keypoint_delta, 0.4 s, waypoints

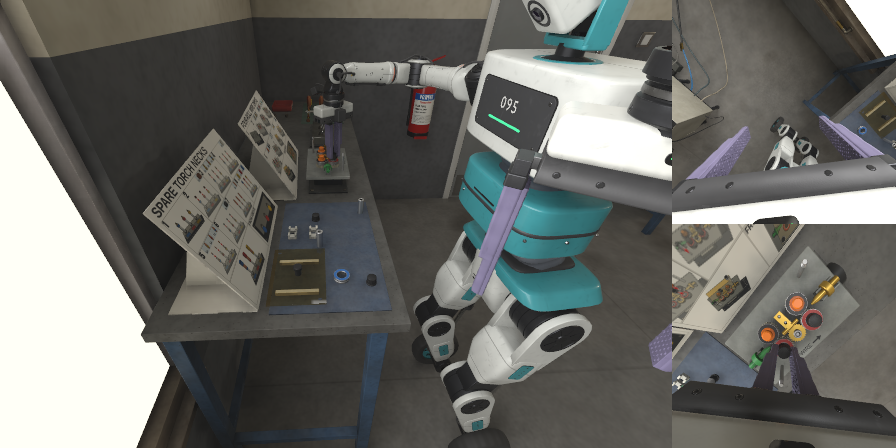R -6 424 1006, 0 100 0, 79 0 61, 22. L 206 219 173, 0 100 0, -84 0 55, 128. Base. Camera 542, 0 59 81, 100 -1 0

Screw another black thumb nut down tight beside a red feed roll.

R499502500498500529499500470 L500500500500500501500500500 B500500500
